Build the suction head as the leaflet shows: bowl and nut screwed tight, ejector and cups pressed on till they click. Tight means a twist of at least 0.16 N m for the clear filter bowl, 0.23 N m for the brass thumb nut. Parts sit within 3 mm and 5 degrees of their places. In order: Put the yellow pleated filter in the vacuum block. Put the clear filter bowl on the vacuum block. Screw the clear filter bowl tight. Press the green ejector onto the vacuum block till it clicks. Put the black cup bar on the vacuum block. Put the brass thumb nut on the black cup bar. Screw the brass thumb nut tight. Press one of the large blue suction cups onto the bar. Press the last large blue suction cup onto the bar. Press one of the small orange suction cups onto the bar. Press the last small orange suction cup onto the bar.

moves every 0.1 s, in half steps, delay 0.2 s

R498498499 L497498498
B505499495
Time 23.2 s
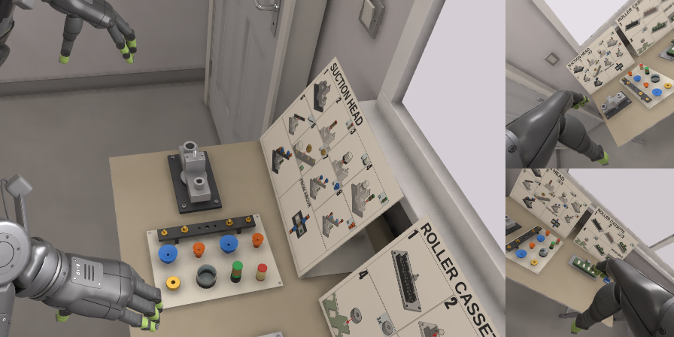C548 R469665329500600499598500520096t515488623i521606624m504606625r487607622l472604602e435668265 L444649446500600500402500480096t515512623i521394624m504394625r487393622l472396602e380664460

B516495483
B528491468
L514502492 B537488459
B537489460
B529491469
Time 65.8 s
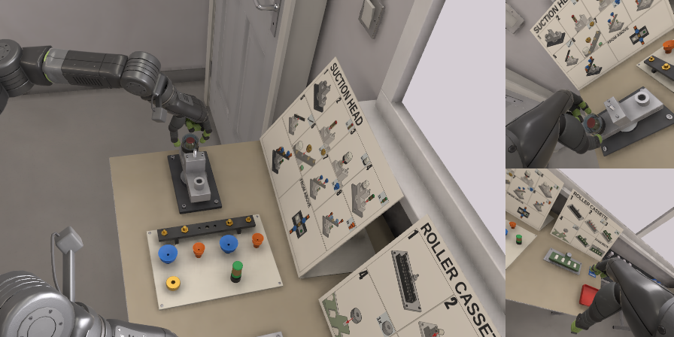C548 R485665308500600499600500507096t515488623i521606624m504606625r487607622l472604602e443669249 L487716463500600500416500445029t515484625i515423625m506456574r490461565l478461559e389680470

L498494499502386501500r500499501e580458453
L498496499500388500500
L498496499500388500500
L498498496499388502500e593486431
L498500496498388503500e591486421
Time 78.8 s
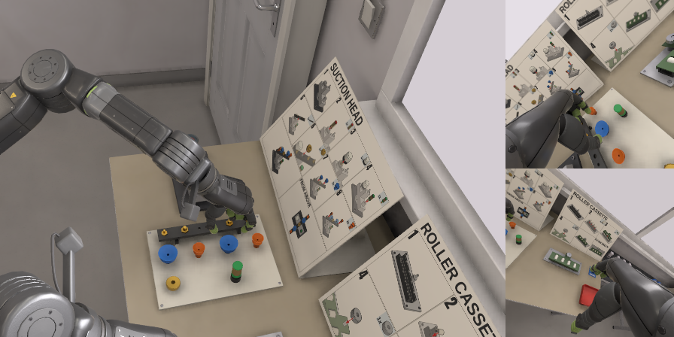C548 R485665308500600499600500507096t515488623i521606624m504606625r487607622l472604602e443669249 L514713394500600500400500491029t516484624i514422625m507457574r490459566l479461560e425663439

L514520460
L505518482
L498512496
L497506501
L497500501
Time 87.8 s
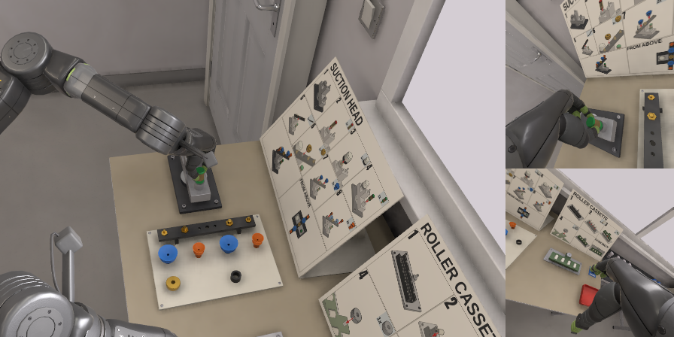C548 R485665308500600499600500507096t515488623i521606624m504606625r487607622l472604602e443669249 L494714436501600500444500417005t517468624i516440625m507455563r490457556l478458551e410664454

L498496499
L498494499
L498492499
hold
hold
Lt500483495i502511496
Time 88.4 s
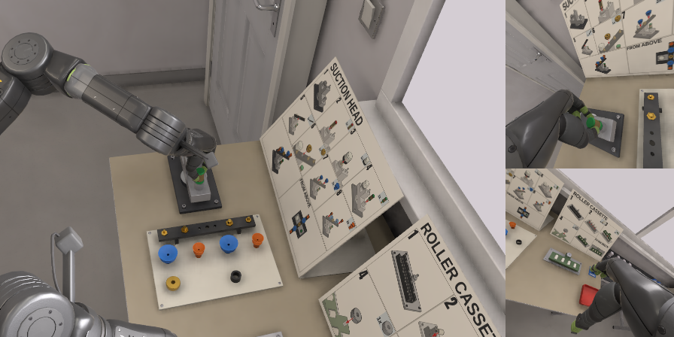C548 R485665308500600499600500507096t515488623i521606624m504606625r487607622l472604602e443669249 L494714436500600500444500417006t516469624i516440625m507455563r490457556l478458551e410664454

Lt499495500i501501501m499503509
Lt499513503i502479503m498494539r500501502l501501501
Lt499532501i505463501m497468557r500501504l500501501
Lt499536499i505466499m499444550r500503507l500501504
Lt500529497i506479497m501448524r500502507l501502507
Lt500516497i504487497m502467506l501502506
Lt500509498i502493499m502483500r500499503
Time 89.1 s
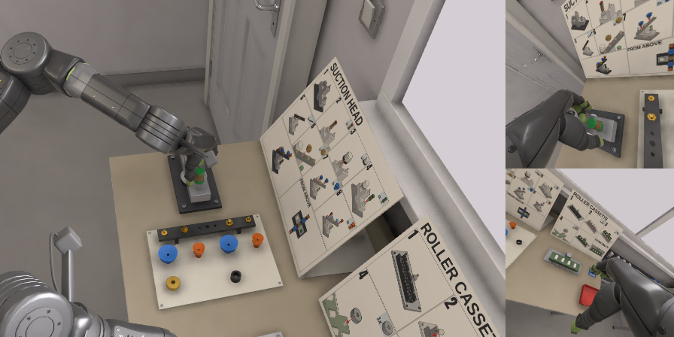C548 R485665308500600499600500507096t515488623i521606624m504606625r487607622l472604602e443669249 L494713436501600500444500417073t515500626i520405627m504419624r490460561l478459554e410663454

Li501495499r500500502l500500502
hold
hold
L498482499t500495501i500508501m500506499
L500468496500498500500t500489502i500512501m500512500e502482488
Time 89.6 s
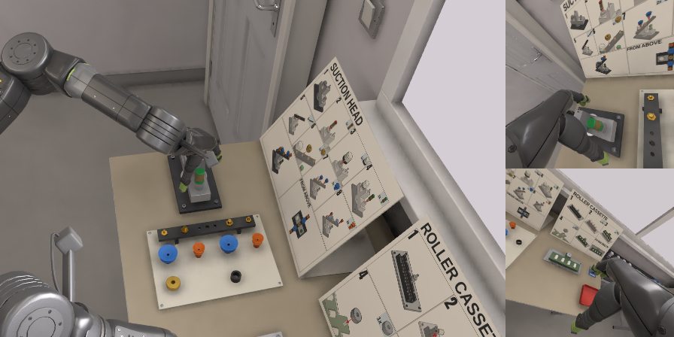C548 R485665308500600499600500507096t515488623i521606624m504606625r487607622l472604602e443669249 L494713436501600500444500417096t515512623i524395625m507393626r490460566l479461560e410663454

L503460479500484500500t500487501i500511500m500511500
L508464458502470501500t500487500m500512500
L513478445502462501500t500490500i500506499m500511500
L515496442500462500500t500489500i500511500m500512500
L512508442500462500500t500489500i500512500m500512500
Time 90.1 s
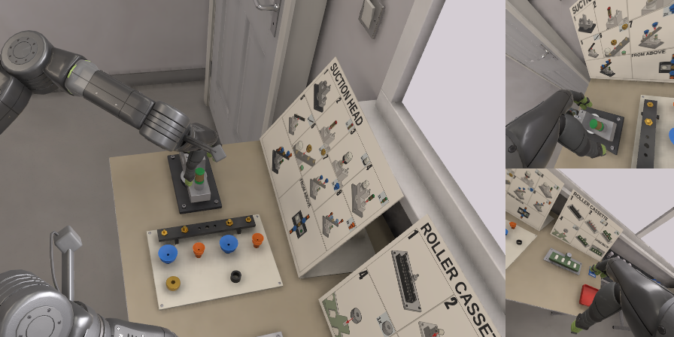C548 R485665308500600499600500507096t515488623i521606624m504606625r487607622l472604602e443669249 L496706430500600500457500410073t515497624i524409625m507408625r490460566l479461560e417658444

L511518444500462500500t500496500i500504500m500505500
L510532450500464500500t500497500i500504500m500505500e548512440
L509544457500464500500t500502500i500501500m500501500e546520444
L507550467500462500500t500496499i500504499m500503499r500499499l500500499e543528449
L507554476499462502500t500499500i500502500m500501500r500499500l501500500
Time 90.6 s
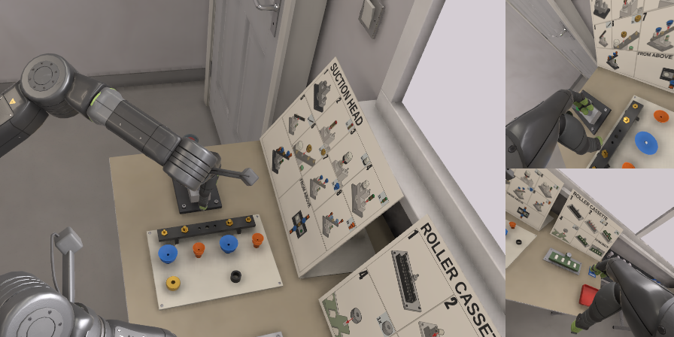C548 R485665308500600499600500507096t515488623i521606624m504606625r487607622l472604602e443669249 L500713415500600500495500400051t515487625i523421626m507421626r490460566l479461560e430660428

L502552488499462502500t500496500i500502500m500503500l500500499
L498548496500466500500t501489499i500505500m500505499r500500498l500500498
L497534501498480499500t500499500i500499500m500499500r499500500l500500501
L497520501i500498500l500500501
L496508502500498500500i500497500r500500501
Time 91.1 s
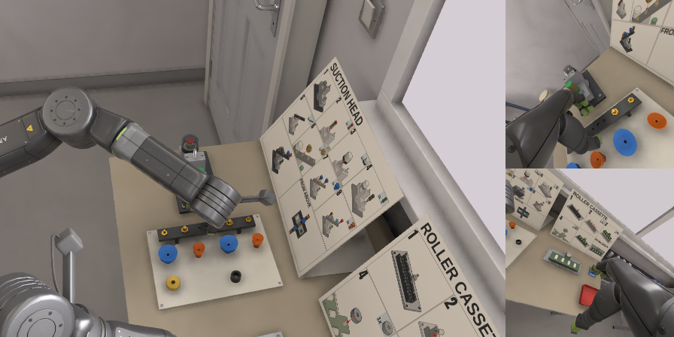C548 R486665307500600499600500507096t515488623i521606624m504606625r487607622l472604602e443669249 L501726411499600500525500403039t516480624i523425625m507426625r490459565l479461558e438668421

L497500501
hold
hold
L498508503t500496500i500502500m500503500
L496518507t500494500i500505500m500505500
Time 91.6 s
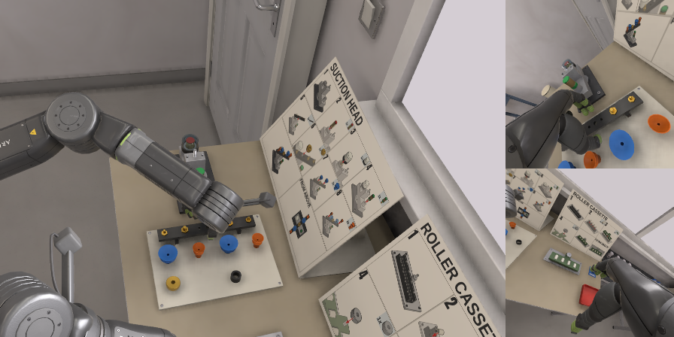C548 R485665307500600499600500507096t515488623i521606624m504606625r487607622l472604602e443669249 L501728411499600500527500404047t515484624i523422625m507422625r490459566l479461560e438669421

L497518505m500505500
L499512502t500495500i500505500m500505500
L498506499t500496500i500505500m500505500
Lt500496500m500505500
Lt500496500i500504500m500505500
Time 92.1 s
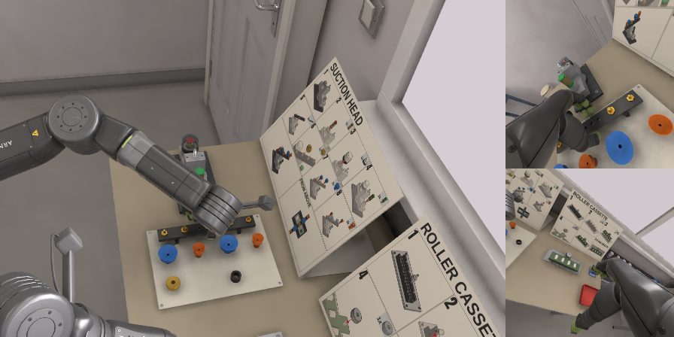C548 R485665308500600499600500507096t515488623i521606624m504606625r487607622l472604602e443669249 L501732412499600500526500404034t515477624i523428625m507428625r490459566l479461560e438671422

L497498501t500496500i500504500m500505500
Lt500496500i500504500m500505500
Lt500501500i500505500m500500499
Lt500496499i500501500m500502499
L498496499t501489497i500503499m499505498r500500498l500500498
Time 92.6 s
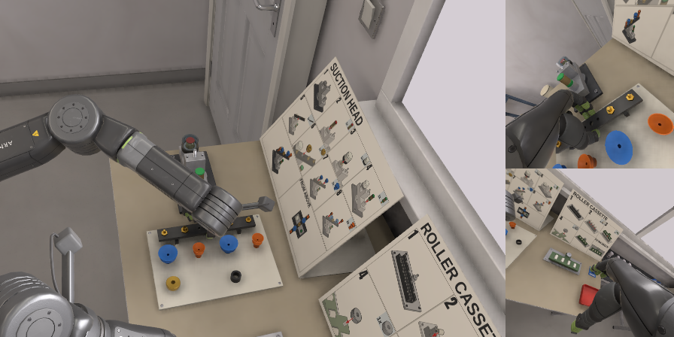C548 R485665308500600499600500507096t515488623i521606624m504606625r487607622l472604602e443669249 L501732412499600500526500404026t515475625i524434626m507434625r490459566l479461560e438671422

L498486499t501481495i499506498m499509497r500500497l501500497
L498470499t502480494i499508497m499509496
L496450502m500510497r500500497l501499497e492474493
L495438509t501482495i499509498r500500497
L492426523i499509498l500500498
L485422538r500500497l500500498
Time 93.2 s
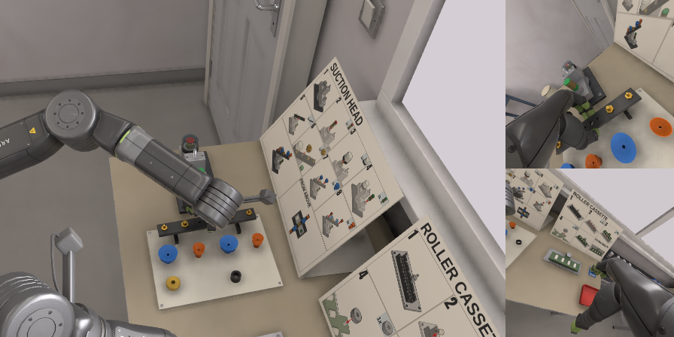C548 R485665308500600499600500507096t515488623i521606624m504606625r487607622l472604602e443669249 L501723413500600499526500404023t516472624i524434625m506434626r490460562l479460555e437667422

L482428552
L479436564502500501500m499510496r500499497l500499498
L477452577e470480536
L474468582e466484543
L475480587r499499498l500499498e468492544
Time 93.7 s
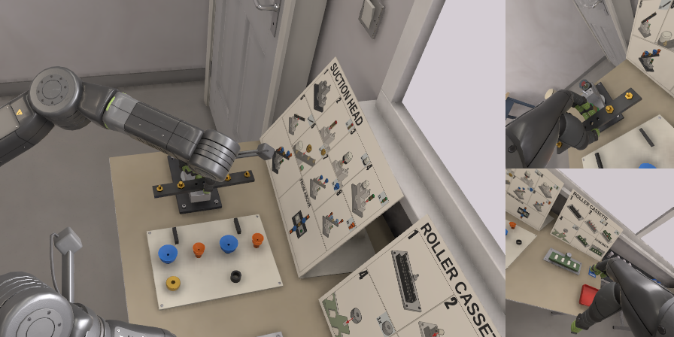C548 R485665308500600499600500507096t515488623i521606624m504606625r487607622l472604602e443669249 L497706428499600500526500404023t515472624i524434625m506435626r491459558l479459553e429659429

L478488582
L482498568
L486506549
L490512526
L493512508503500499500
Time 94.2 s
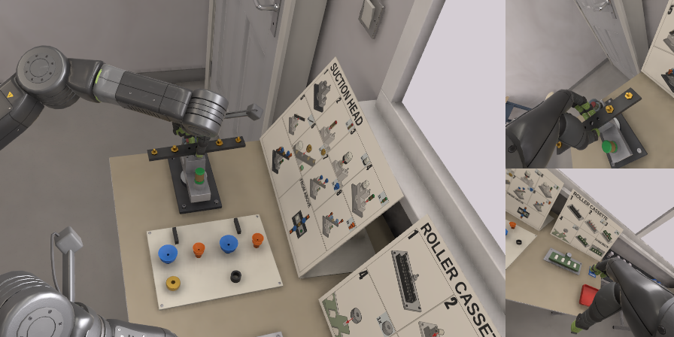C548 R485665308500600499600500507096t515488623i521606624m504606625r487607622l472604602e443669249 L491705449499600500526500404023t515472624i524434625m506435626r490458556l478458551e422659441

hold
hold
hold
hold
hold
L498498499499502502500
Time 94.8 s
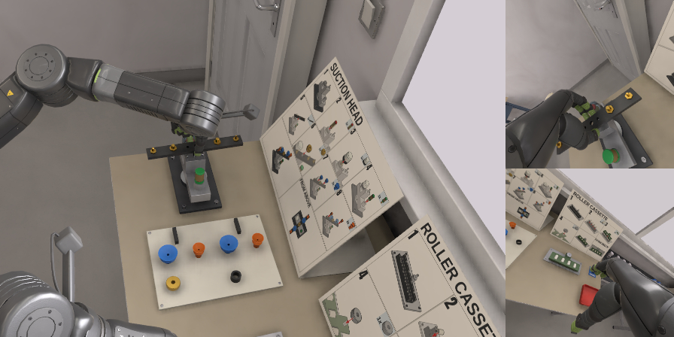C548 R485665308500600499600500507096t515488623i521606624m504606625r487607622l472604602e443669249 L491707449499600501526501404023t515472624i524434625m506435626r490458556l478458551e421660442

L499500497497504505500
L499502497
L498504496
L497504498
L497504498
L497508498
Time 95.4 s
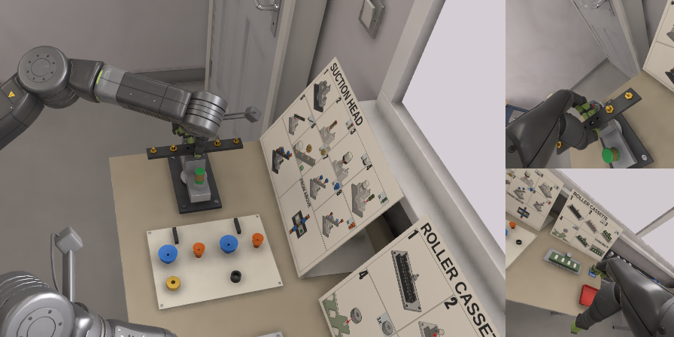C548 R485665308500600499600500507096t515488623i521606624m504606625r487607622l472604602e443669249 L491708449497600500525500403023t515472624i524434625m506435626r490458556l478458551e422661442

L497508498
L497506498
L498506496
L498506496
L499506497
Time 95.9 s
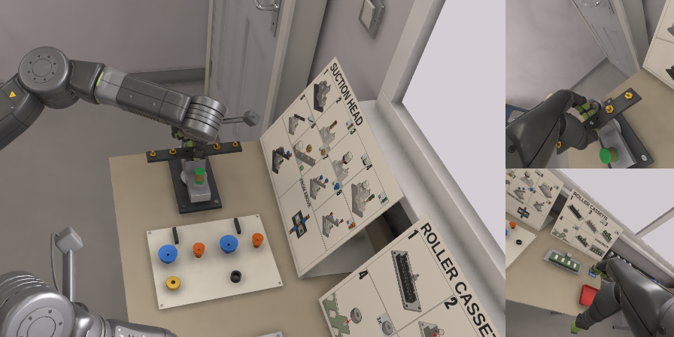C548 R485665308500600499600500507096t515488623i521606624m504606625r487607622l472604602e443669249 L491711449497600500525500403023t515472624i524434625m506435626r490458556l478458551e422662443

L499506497
L499506497
L499506497
hold
hold
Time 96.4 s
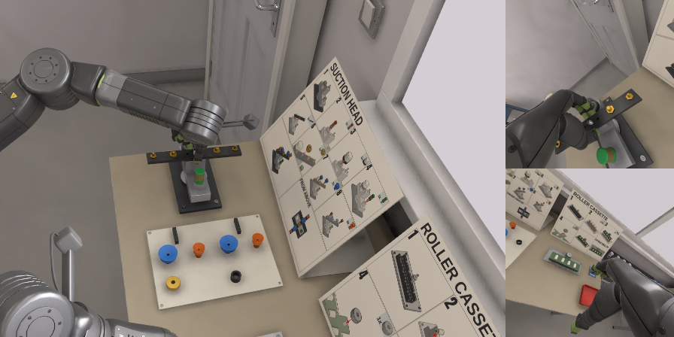C548 R485665308500600499600500507096t515488623i521606624m504606625r487607622l472604602e443669249 L491713449497600500525500403023t515472624i524434625m506435626r490458556l478458551e422663443

L497500498t500487496i499507498m500507497r500499500
Lt500495499i500502499m500503499
Lt500501500i500499500m500499500r500501500
L498498499t500501500i500499500m500499500r500501500
L498484499t500502500i500498500m500498500
L498472499t500502500i500498500m500498500e502484488
L498474499t500505500i500495500m500494500r500500501l500501501e502484488
L497488501502500501500i500496500m500496500r500501504e504496493
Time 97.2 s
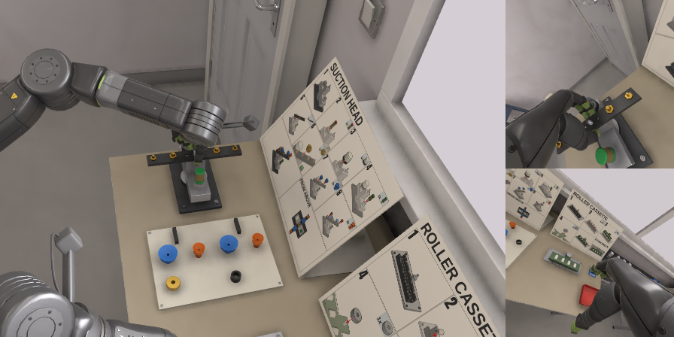C548 R486665308500600499600500507096t515488623i521606624m504606625r487607622l472604602e443669249 L491712449497600500525500403028t515474624i524432625m506432626r490459556l478458551e422662442

Lt500503500l500501504
Lr500501507
L499494495500502500500t500502500i500498500m500498500l501501506
L496478475500512500500t500506500i500495500m500494500r500500504
L494462450499522497500r500500502l501501504
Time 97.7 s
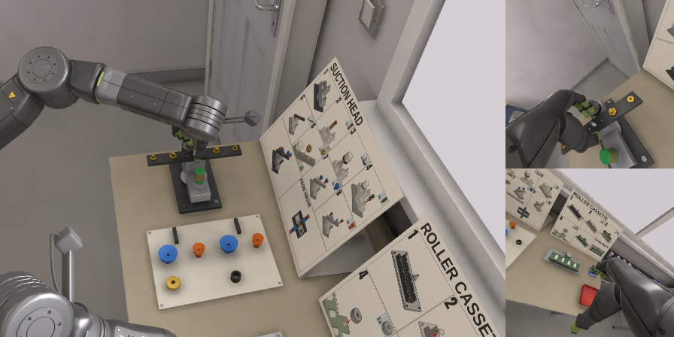C548 R485665308500600499600500507096t515488623i521606624m504606625r487607622l472604602e442669249 L491710449496600500524501403036t515479624i524427625m506428626r490460562l478460555e422661441

L493470427499526497500t500504500r500500502
L493488408500526500500
L493506399500526500500e511488476
L494514398498526499500e512488475
L492518394498526499500e517492471
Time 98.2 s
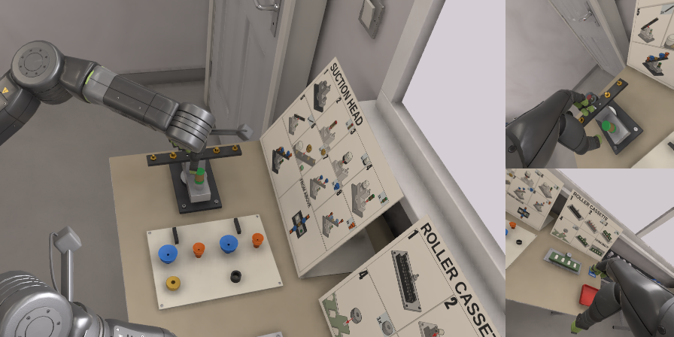C548 R485665308500600499600500507096t515488623i521606624m504606625r487607622l472604602e443669249 L490705429498600501501501400047t515484624i524423625m506422626r490460566l479461559e421656439

L491522391498526499500e522496466
L490528397498526499500
L491530403498526499500
L491532407498526499500
L491534407498526499500e524502458
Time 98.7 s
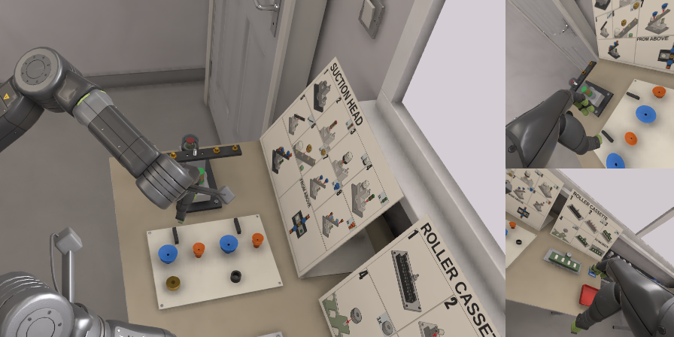C548 R485665307500600499600500507096t515488623i521606624m504606625r487607622l472604602e443669249 L488713401499600501477500403047t515484624i524423625m506422626r490460566l479461559e427656430

L490538416498526499500
L490540425498526499500
L492542445498526499500
L497540466498526499500
L497528485498516499500
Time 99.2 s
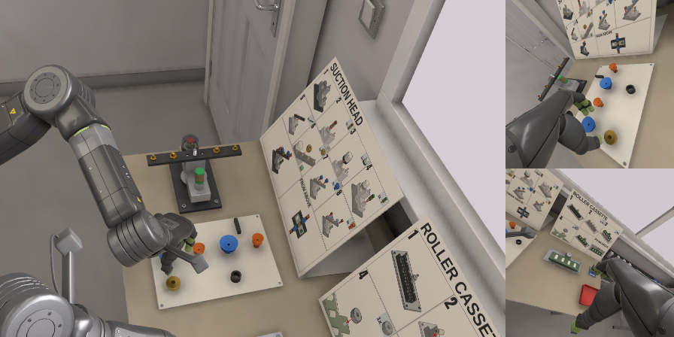C548 R485665307500600499600500507096t515488623i521606624m504606625r487607622l472604602e443669249 L486724380499600500454500411047t515484624i524423625m506422626r490460566l479461559e433658422

L496518495
L497508501
hold
hold
hold
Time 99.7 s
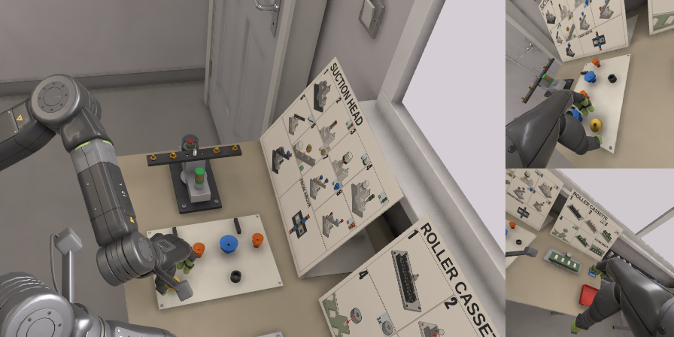C548 R485665307500600499600500507096t515488623i521606624m504606625r487607622l472604602e443669249 L486729378500600500448500415047t515484624i524423625m506422626r490460566l479461559e434660422

hold
hold
L498498503
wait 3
L495508501t500494500i500505500m500506500
L492520502
L493522500t500494500i500505500m500506500
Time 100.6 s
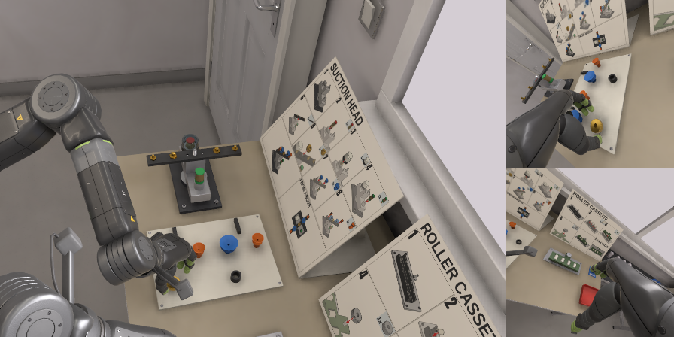C548 R485665307500600499600500507096t515488623i521606624m504606625r487607622l472604602e443669249 L486729378500600500448500415045t515483624i524423625m506423626r490460566l479461559e434661422

L497516498t500496500i500505500m500506500
L498506499t500496500i500505500m500506500
Lt500496500i500505500m500506500
Lt500496500i500505500m500506499
Lt500496500i500505500m500506500
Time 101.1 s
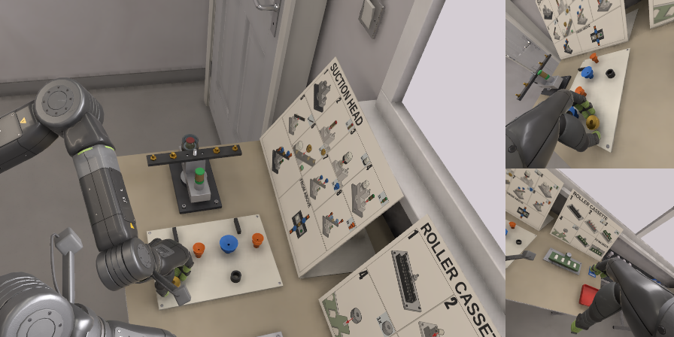C548 R485665307500600499600500507096t515488623i521606624m504606625r487607622l472604602e443669249 L485733378500600500448500415028t515475624i524432625m506433626r490460566l479461559e435663422

Lt500496500i500505500m500506500
Lt500498500i499501500m500501500
Lt500493498i499502499m500502498r500500499l500500499
Lt501489497i499504498m500504497r500500497l500500497
L497486501t501488496i499505498m500505497l501500497
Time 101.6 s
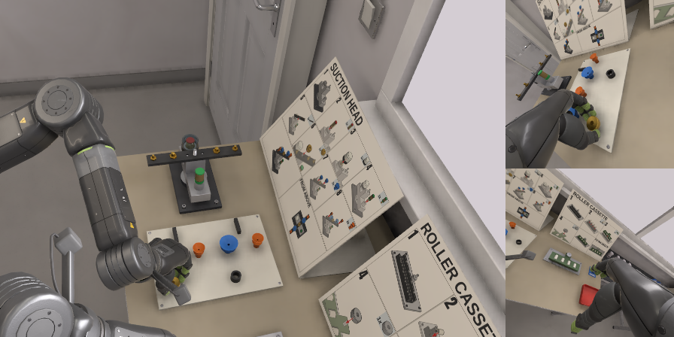C548 R485665307500600499600500507096t515488623i521606624m504606625r487607622l472604602e443669249 L485733378500600500448500415023t515473624i524435626m506436626r490460566l479461559e435663422

L497472505500498500500t501488497i499506498m500506497r500500497
L498460520500484500500m500506498r500500497l501499498e490482501
L501454538500470500500l500500498e487478502
L504454558500464500500r500500497l500500498
L505458572500464500500r500500497l500500498
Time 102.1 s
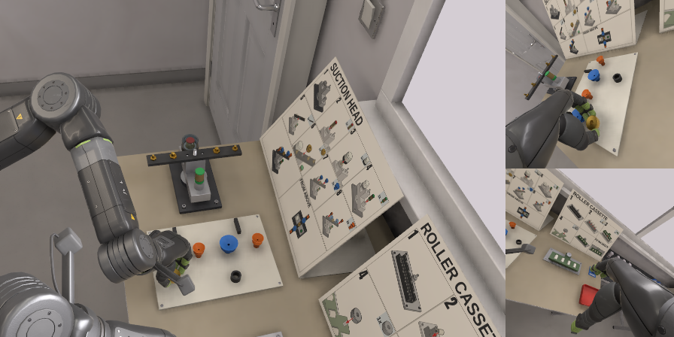C548 R485665307500600499600500507096t515488623i521606624m504606625r487607622l472604602e443669249 L485726382500600500458500409021t515473624i524435625m506437625r490460561l479460555e432659423

L504460578500462500500
L503462580500462500500r500499498l500499498
L502464582502462501500
L501466583502462501500e484494521
L502466584501464498500r500499498l500499499e487496518
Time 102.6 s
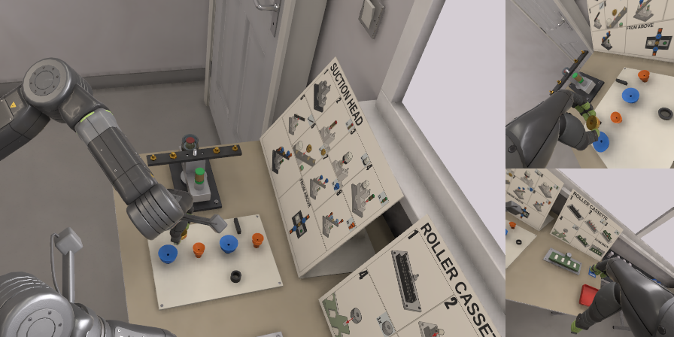C548 R485665308500600499600500507096t515488623i521606624m504606625r487607622l472604602e443669249 L487715405499600499495499400021t515473624i524435625m506437625r490459558l479460552e428658430

L504468581501464498500e490498513
L504470581502462501500
L504470578502464501500r499498499l500499499
L504472578501464498500
L504474581501464498500e505500496
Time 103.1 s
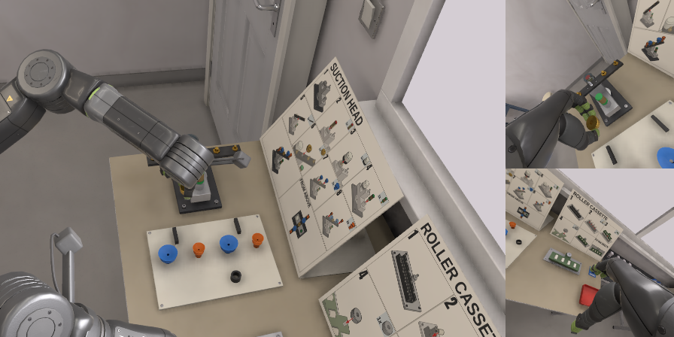C548 R486665308500600499600500507096t515488623i521606624m504606625r487607622l472604602e443669249 L489708425499600500526500403021t515473624i524435625m506437625r490458556l478459551e425657435

L504476581502462501500e510496483
L505480579502462501500e515498474
L503492566503464499500e520504472
L503502548501468498500e524508470
L500508523501480498500
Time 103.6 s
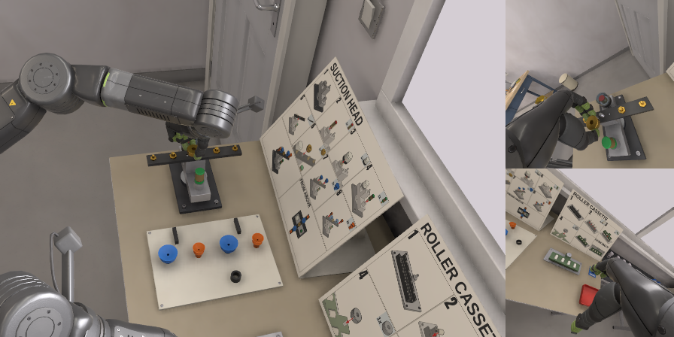C548 R485665308500600499600500507096t515488623i521606624m504606625r487607622l472604602e443669249 L491704447499600500560500420021t515473624i524435625m506437625r490457556l478458551e427657431

L497510505
hold
hold
hold
L498498499
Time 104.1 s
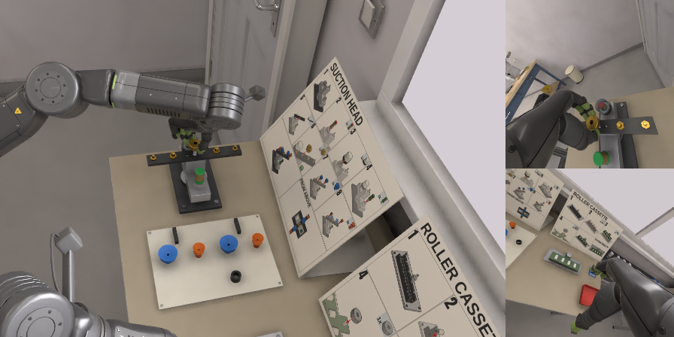C548 R485665308500600499600500507096t515488623i521606624m504606625r487607622l472604602e443669249 L491706449500600500565500424021t515473624i524435625m506437625r490457556l478458551e429658430

hold
L498498499500498500500
hold
L497496498500500500500
L497496498
L498498496
L497500494501500498500
L499502495
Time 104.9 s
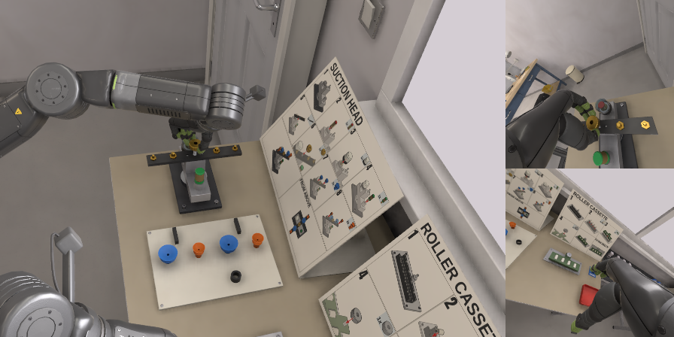C548 R485665308500600499600500507096t515488623i521606624m504606625r487607622l472604602e443669249 L491706449500600500565500424021t515473624i524435625m506437625r490457556l478458551e429658429

L497504498
L497506498
L497506498
L497506498t500489498i500505499
L498504499
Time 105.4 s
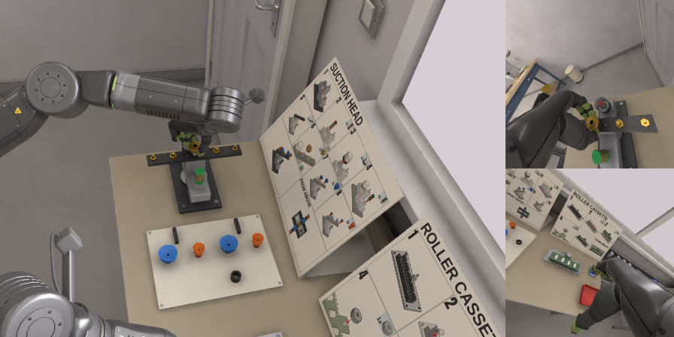C548 R485665308500600499600500507096t515488623i521606624m504606625r487607622l472604602e443669249 L491707448500600501565500424021t515473624i524435625m506437625r490457556l478458551e429659430

hold
hold
L498498499498514499500
L498498499497530501500
L498498499499548502500
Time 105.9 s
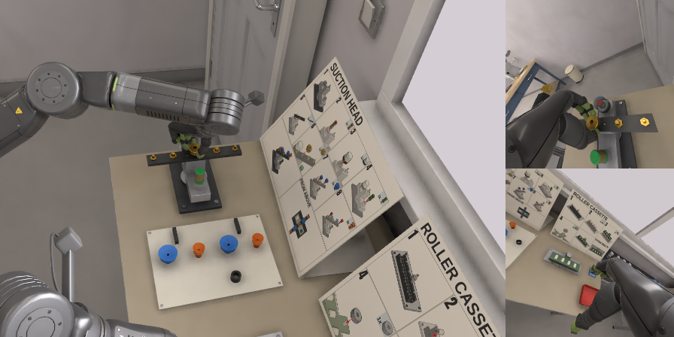C548 R485665308500600499600500507096t515488623i521606624m504606625r487607622l472604602e443669249 L491709448500600500562500422021t515472624i524435625m506436625r490457556l478458551e428659431

L498500499500564500500e461488544
L498500499500586500500
L498500499500602500500e432514583
L497500498498610499500e426536593
L498500499498610499500e427550587
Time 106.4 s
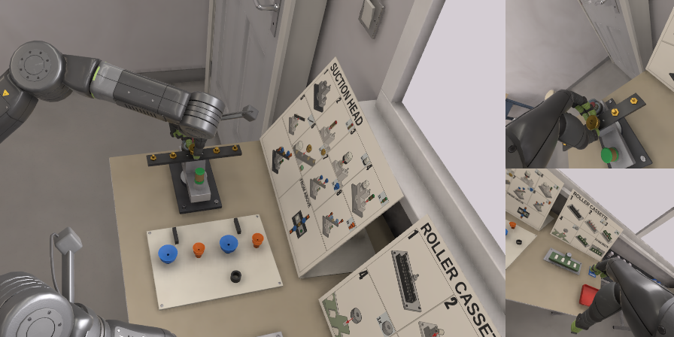C548 R485665308500600499600500507096t515488623i521606624m504606625r487607622l472604602e443669249 L490709449499600500498500400021t515472624i525435625m506436625r490457556l478458551e414657446

L498500499498612499500
L498500496500612500500
L498498496500608500500
L499498495498606499500
L499498495498600499500i499506498m499508497
